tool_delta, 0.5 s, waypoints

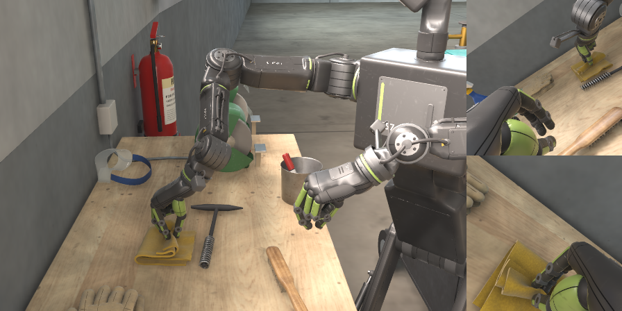R -157 603 1000, 0 100 0, -100 0 8, 3, tips 14 33 126, 24 50 126, 7 52 126, -10 43 56, -22 41 51. L 142 465 804, -20 97 13, 98 20 1, 6, tips 15 -36 125, 24 -57 125, 6 -57 125, -10 -40 66, -22 -39 60. Camera 648, -1 38 92, 100 2 0

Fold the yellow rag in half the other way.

R507537478500501501497t502519494i497492497m499492496r500500500l500500500 L500500500500500500501t500500500r500500500l500500500
